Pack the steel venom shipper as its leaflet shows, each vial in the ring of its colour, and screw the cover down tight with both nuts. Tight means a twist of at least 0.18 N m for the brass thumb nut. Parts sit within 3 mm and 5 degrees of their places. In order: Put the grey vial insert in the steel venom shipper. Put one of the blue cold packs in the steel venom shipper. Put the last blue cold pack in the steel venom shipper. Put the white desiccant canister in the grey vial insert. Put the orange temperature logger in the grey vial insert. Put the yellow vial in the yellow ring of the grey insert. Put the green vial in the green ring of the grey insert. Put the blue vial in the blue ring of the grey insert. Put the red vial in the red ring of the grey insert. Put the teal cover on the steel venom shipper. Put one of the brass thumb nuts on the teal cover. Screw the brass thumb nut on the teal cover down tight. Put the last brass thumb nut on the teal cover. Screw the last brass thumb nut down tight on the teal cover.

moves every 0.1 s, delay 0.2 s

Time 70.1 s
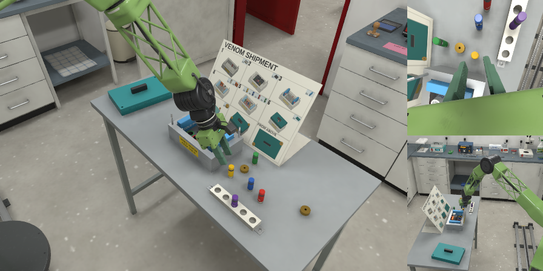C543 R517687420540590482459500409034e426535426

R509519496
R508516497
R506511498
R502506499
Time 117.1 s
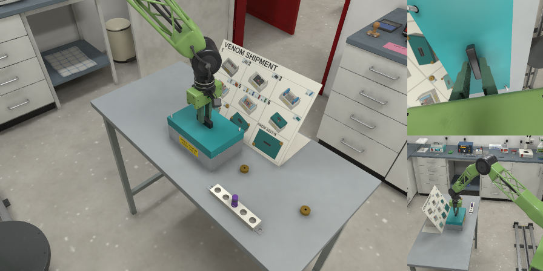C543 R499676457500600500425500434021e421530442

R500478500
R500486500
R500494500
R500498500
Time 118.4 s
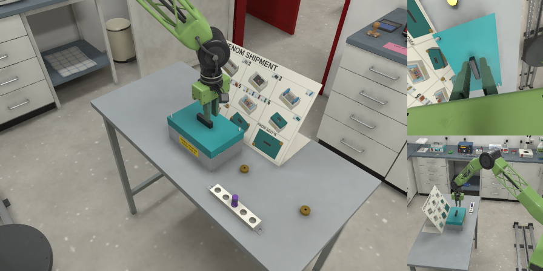C543 R509666437500600500422500438021e426523425

B524456471
B520465477
B513477485
hold
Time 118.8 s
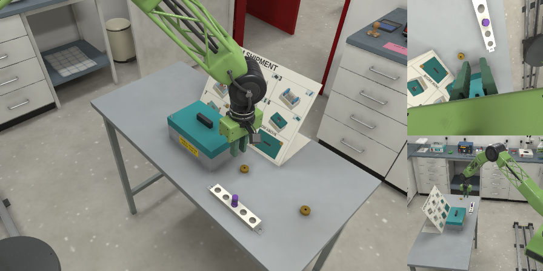C543 R524666404500600500417500444021e438523401

hold
hold
hold
hold
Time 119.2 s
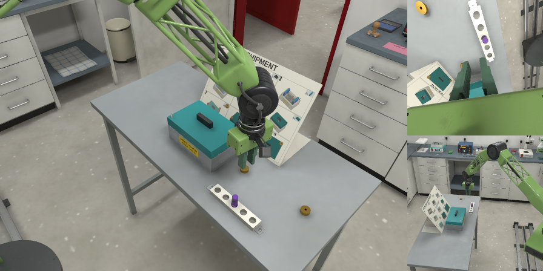C543 R527665397500600500416500445021e443523393

hold
R500500500500500500519
R500499500
R501498501500499499500
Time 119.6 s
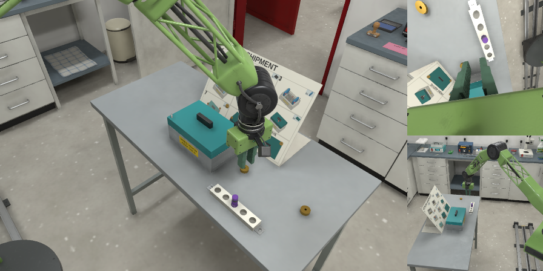C543 R527665396500600500416500445021e443523392

R503495508500497496500
R506495518500494492500
R509503532500489489500
R511515543500484489500
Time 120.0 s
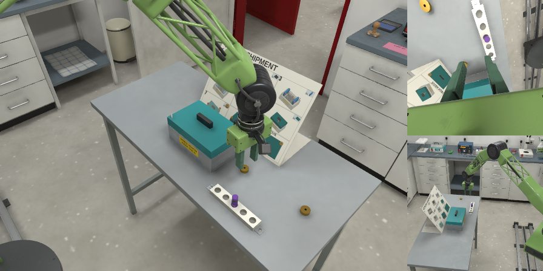C543 R528664399504600500418503443040e442522393

R510530546499483496500
R506539543498485505500
R504547533498488510500
R502549524499491510500
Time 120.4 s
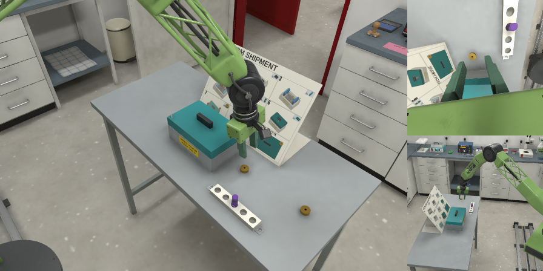C543 R532672416513599501433510426040e443524403

R500542513499495506500
R499531506500497503500
R499517502
R500508500500500500500
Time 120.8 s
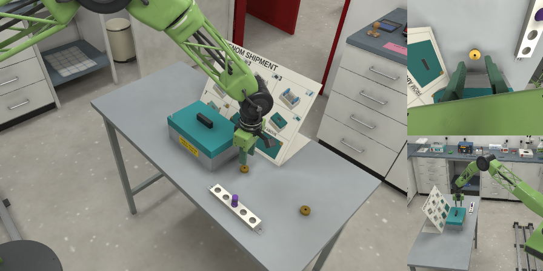C543 R532691425501600500442500419040e452543411

hold
R500500501
hold
hold
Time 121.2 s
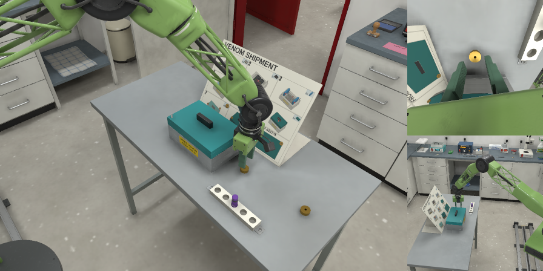C543 R532694425500600500442500418040e454547412

hold
R500502500500502500500
R500505500500505500500
R500511500500513500500
R499517501500519500500
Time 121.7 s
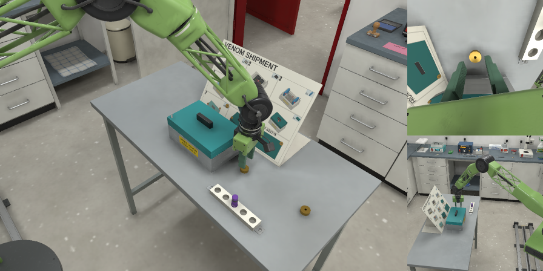C543 R532696425500600500439500421040e454548412

R499521501500514500500
R500521501
R500514500500501500500
R500507500
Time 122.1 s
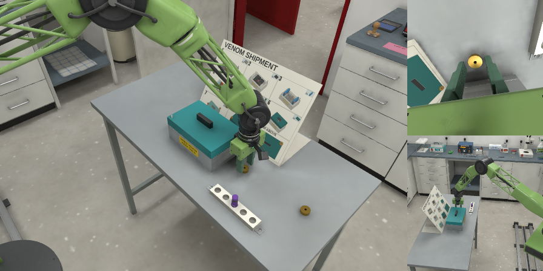C543 R532702426500600500426500433040e456552413

hold
hold
R500500500500500500460
hold
hold
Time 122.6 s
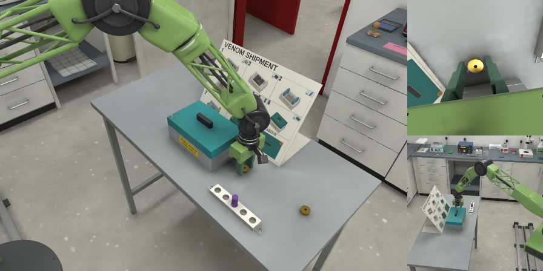C543 R532705426500600500425500433040e457555413

hold
hold
hold
hold
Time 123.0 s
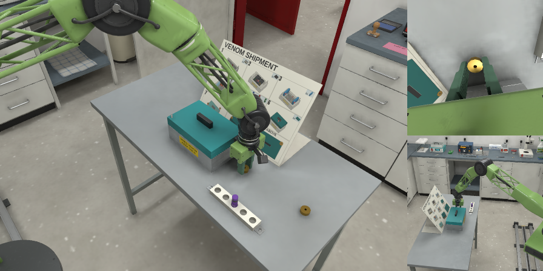C543 R532705426500600500425500433028e457555413

R500498500
R500494500
R500486500
R500478500
R500470502500498500500
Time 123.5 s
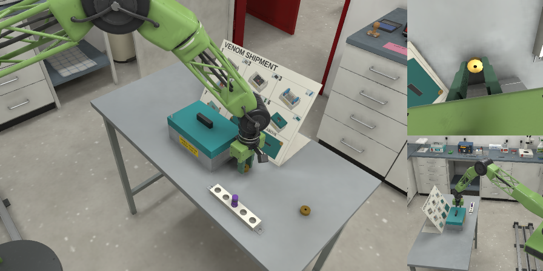C543 R532704426500600500425500433028e456554413

R500465503500497500500
R499472503500497500500
R499483502500497500500
R499494502
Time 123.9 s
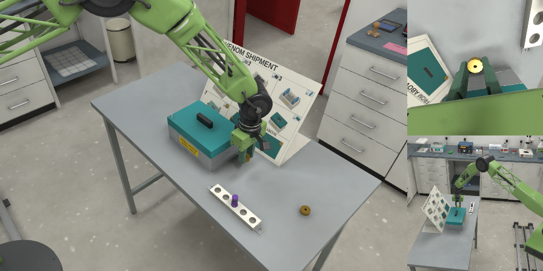C543 R532691427500600500427500431028e453546413

R500498501
R500499500
hold
R500499500
R500496501500499500500
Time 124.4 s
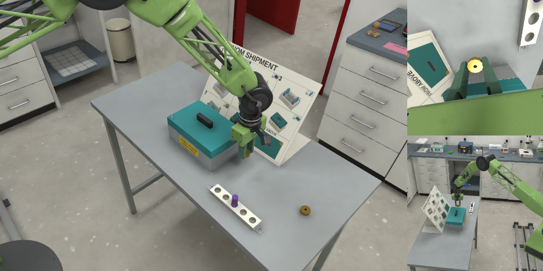C543 R532688427500600500429500430028e451542413

R500491503500497500500
R498476509500490500500
R497463516500482500500
R496457524500474500500
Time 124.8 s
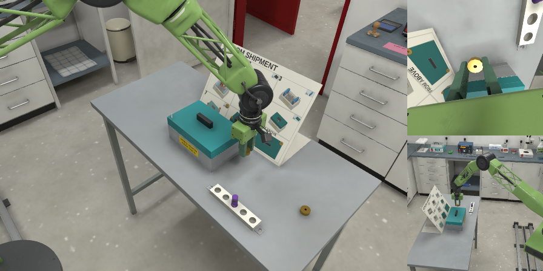C543 R532683429500600500434500425028e450539414

R495462529500469501500
R495471531500467501500
R495480529500468500500
R496493524500474500500
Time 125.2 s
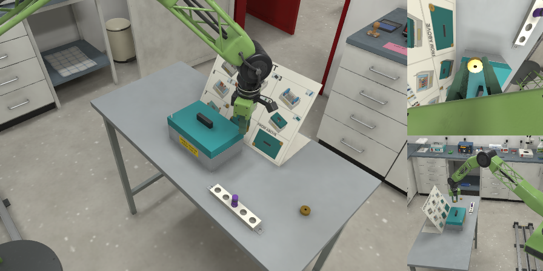C543 R530668439500600500466500406028e445531418

R497502518500481500500
R499506509500490500500
R500504503
hold
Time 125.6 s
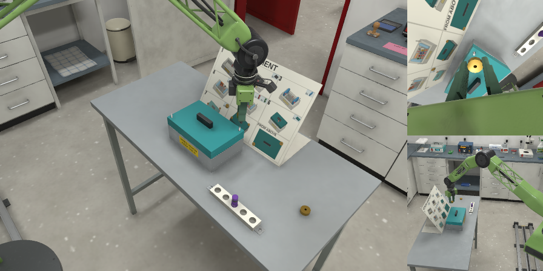C543 R528666448500600500500500400028e442529424

R500501500501500500500
hold
R500500500500500500500
R500500500
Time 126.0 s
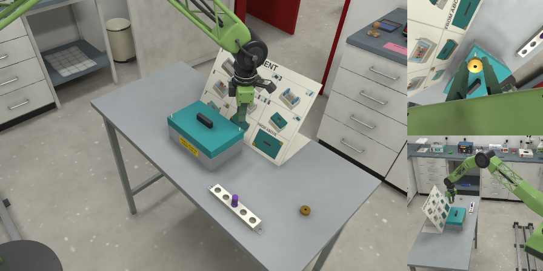C543 R528667448500600500501500400028e442530425

hold
hold
R500501500
R500502500
R500505500
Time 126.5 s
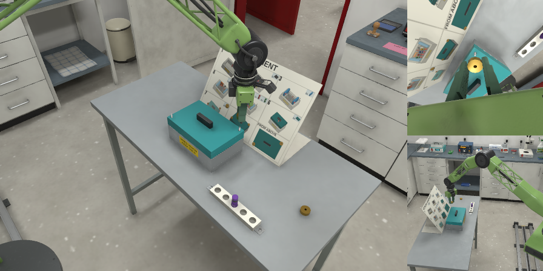C543 R528667448500600500501500400028e442530425

R500508500
R500511500
R500511500
R500510500
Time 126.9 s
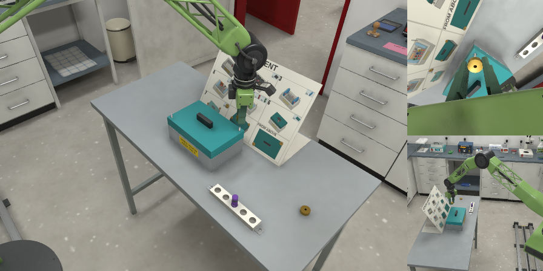C543 R528670448500600500501500400028e443532425

R499510500
R499511500
R500511501
R500511500
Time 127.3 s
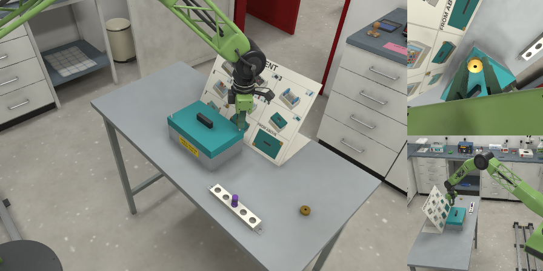C543 R528674448500600500501500400028e444534425

R500510500
R500506500
R500503500
hold
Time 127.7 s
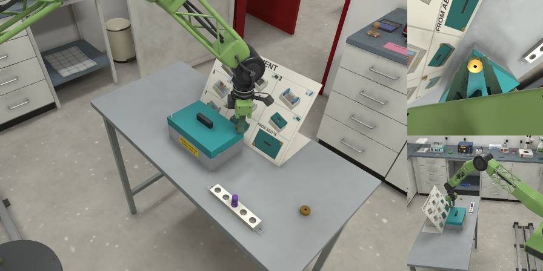C543 R528678448500600500501500400028e446537426

hold
R500503500500507500500
R500503500500517500500
R500503500500528500500
R500503500500537500500
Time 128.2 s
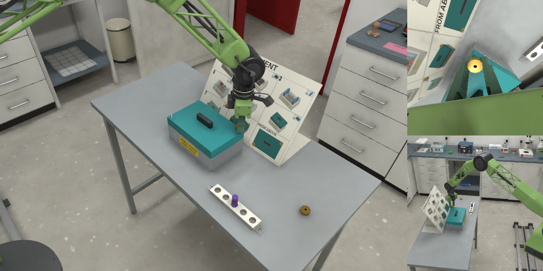C543 R528678448500600500494500400028e446537426

R500503500500541500500
R500503500500542500500
R500503500500542500500
R500503500500542500500
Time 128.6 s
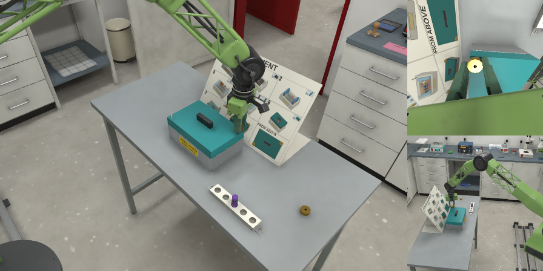C543 R528678448500600500444500417028e446537426

R500503501500542500500
R500503501500542500500
R500503501500541500500
R500503500500541500500
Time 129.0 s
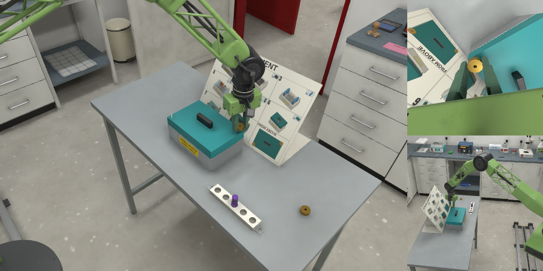C543 R528678448500600500406500465028e446537426

R500503500500542500500
R500503501500542500500
R500503501500542500500
R500503501500542500500
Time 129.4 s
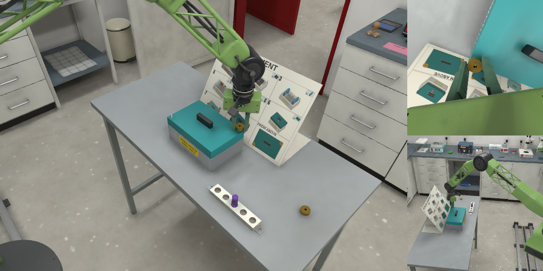C543 R528678448500600500403500525028e446537426

R500503500500542500500
R501503501500542500500
R501503501500542500500
R501503501500542500500
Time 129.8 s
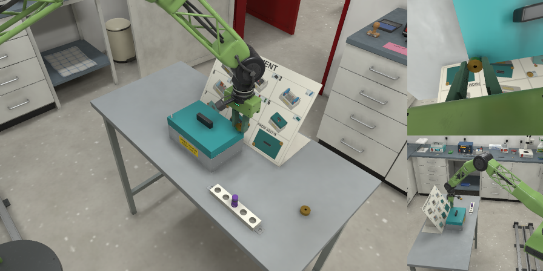C543 R528678448500600500435500576028e446537426

R501503500500542499500
R501503500500541499500
R501503500500541500500
R501502501500542500500
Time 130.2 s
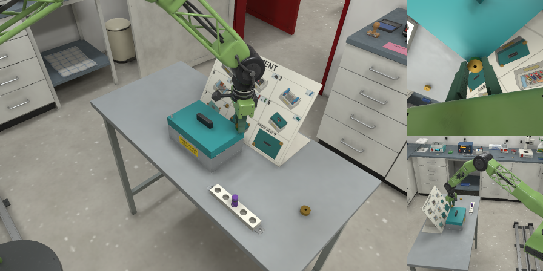C543 R528678448500600500491500600028e446537426

R501502500500542500500
R501502500500542500500
R501502500500542499500
R501502500500542499500
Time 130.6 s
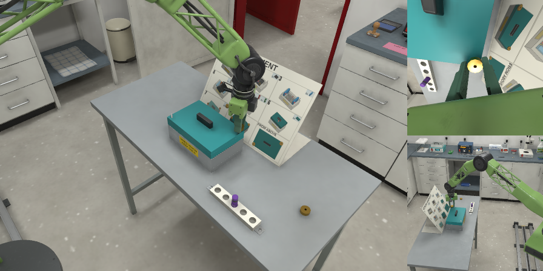C543 R528679448500600500550500587028e446537426

R501502500500542500500
R500502500500542500500
R500502500500542500500
R500502500500542500500
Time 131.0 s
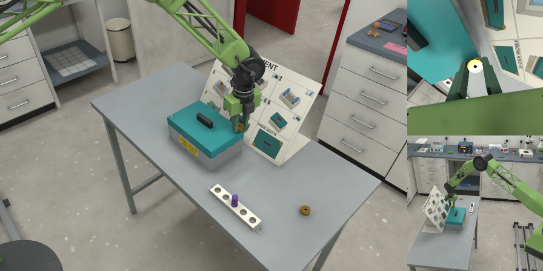C543 R528679448500600500591500542028e446537426

R500502500500542500500
R500502500500541500500
R500502500500541500500
R500502500500542500500
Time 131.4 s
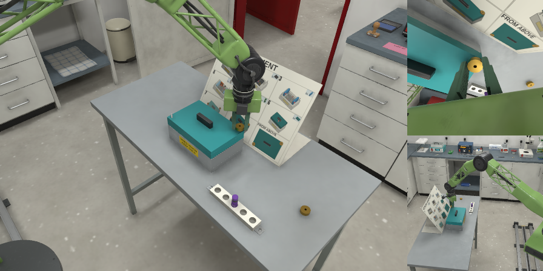C543 R528679448500600500598500482028e446537426

R500502500500542500500
R500502500500539500500
R500502500500530500500
R500502500500520500500
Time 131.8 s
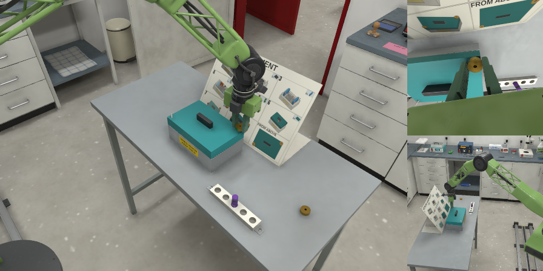C543 R528679448500600500571500429028e446537426

R500502500500510500500
hold
hold
R500502500500499500514
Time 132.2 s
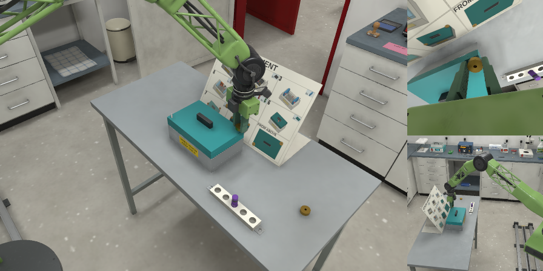C543 R528679448500600500551500414028e446537426

R500502500500497500509
R500502500500490500500
R500500500500483500500
R500499500500473500500
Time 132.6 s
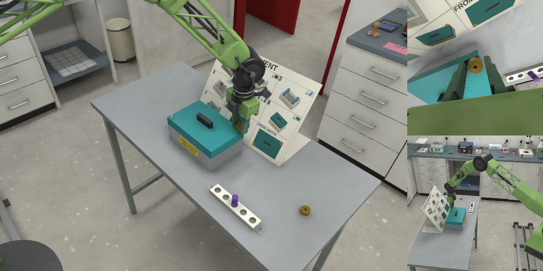C543 R528679448500600500554500416037e446537426

R500500500500464500500
R500500500500459500500
R500500500500459500500
R500500500500459500500
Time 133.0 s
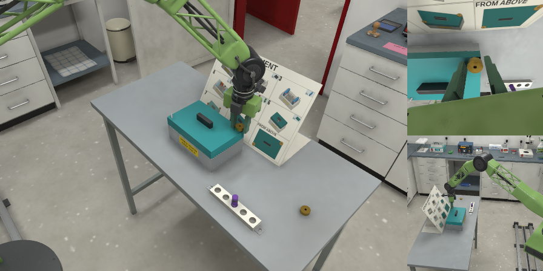C543 R528679448500600500585500448037e446537426

R500500500500459500500
R500500500500459500500
R500500500500459500500
R500500500500459500500
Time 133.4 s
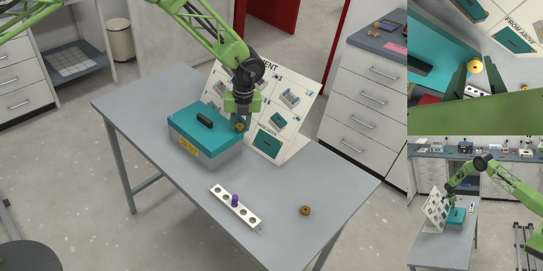C543 R528679448500600500600500506037e446537426

R500500500500459500500
R500500500500460500500
R500500500500460500500
R500500500500459500500
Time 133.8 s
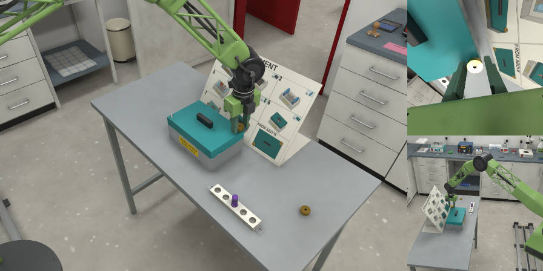C543 R528679448500600500578500563037e446537426

R500500500500459500500
R500500500500459500500
R499500500500459500500
R499500500500459500500
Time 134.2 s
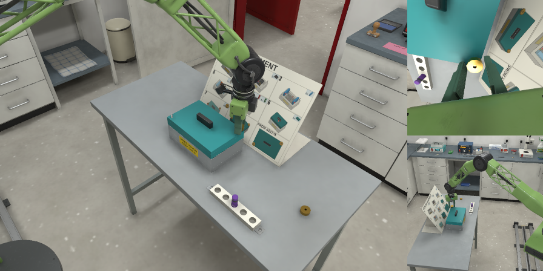C543 R528679448500600500521500598037e446537426

R500500500500459500500
R500500500500459500500
R500500500499459500500
R500500500499459500500
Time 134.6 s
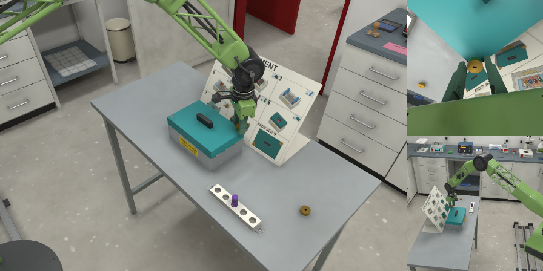C543 R528679448500600500468500595037e446537426

R500500500500459501500
R500500500500459501500
R500500500500460500500
R500500500500460500500
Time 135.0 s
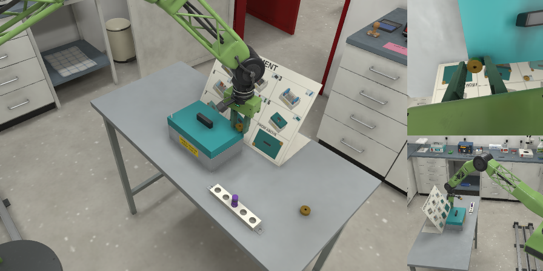C543 R528679448500600500419500559037e446537426

R500500500500459500500
R501500500500459500500
R500500500500459500500
R500500500500459500500
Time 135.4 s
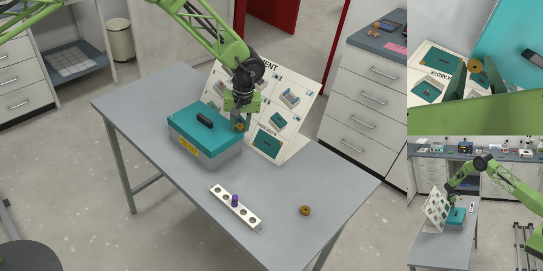C543 R528679448500600500400500495037e446537426

R500500500500459500500
R500500500500459500500
R500500500500459500500
R500500500500459500500
